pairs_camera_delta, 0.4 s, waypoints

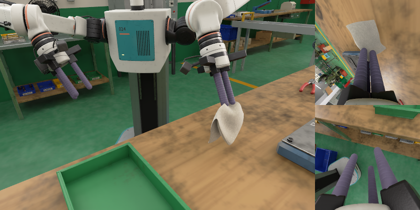R -239 -41 637, 54 83 16, -1 19 -98, 50. L 188 -7 562, 25 97 -5, -35 14 93, 9. Camera 1198, -3 -89 -46

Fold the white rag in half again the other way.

R: position x=+0 y=+0 z=+0 rotation rx=-0.2 ry=-0.4 rz=-0.3 | L: position x=-3 y=+9 z=+7 rotation rx=-3.0 ry=+1.4 rz=+0.7 grip=-3
